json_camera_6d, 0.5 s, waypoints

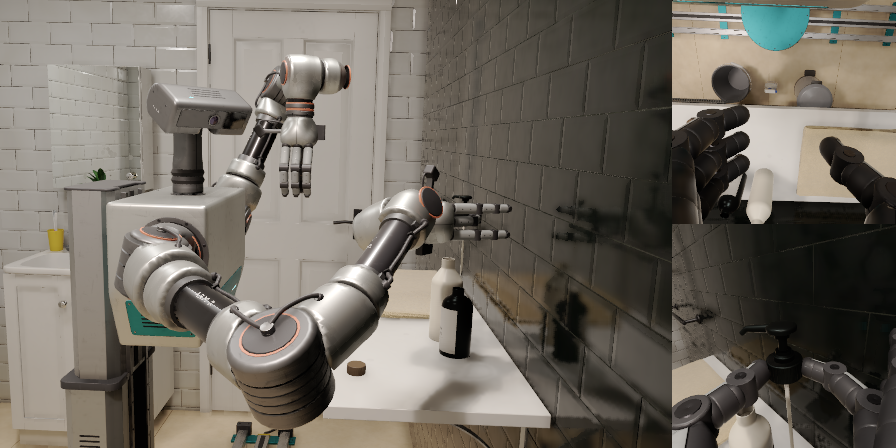R 234 -15 1052, 69 -9 72, 72 12 -68, 21, tips 0 -19 144, 23 87 141, 0 20 145, -23 87 141. L -79 -78 1198, -3 99 15, 7 -15 99, 56, tips 0 38 145, 23 -36 146, 0 -36 146, -23 -36 146. Base. Camera 1419, 3 -99 -15
{"right": {"position": [0.234, -0.015, 1.052], "rotation": [0.029, -0.988, -0.149, 0.723, 0.123, -0.679], "gripper": 0.021, "thumb": [0.000, -0.019, 0.144], "index": [0.023, 0.087, 0.141], "middle": [0.000, 0.020, 0.145], "ring": [-0.023, 0.087, 0.141]}, "left": {"position": [-0.079, -0.078, 1.198], "rotation": [-0.997, -0.039, 0.068, 0.073, -0.149, 0.986], "gripper": 0.056, "thumb": [0.000, 0.038, 0.145], "index": [0.023, -0.036, 0.146], "middle": [0.000, -0.036, 0.146], "ring": [-0.023, -0.036, 0.146]}, "base": [0.000, 0.000, 0.000]}

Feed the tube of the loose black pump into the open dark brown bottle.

{"right": {"position": [0.230, 0.048, 1.062], "rotation": [0.061, -0.992, -0.111, 0.723, 0.121, -0.680], "gripper": 0.007, "thumb": [0.000, 0.009, 0.128], "index": [0.023, 0.087, 0.141], "middle": [0.000, -0.025, 0.118], "ring": [-0.023, 0.087, 0.141]}, "left": {"position": [-0.079, -0.078, 1.198], "rotation": [-0.997, -0.039, 0.068, 0.073, -0.149, 0.986], "gripper": 0.057, "thumb": [0.000, 0.038, 0.145], "index": [0.023, -0.036, 0.147], "middle": [0.000, -0.036, 0.147], "ring": [-0.023, -0.036, 0.147]}, "base": [0.000, 0.000, 0.000]}
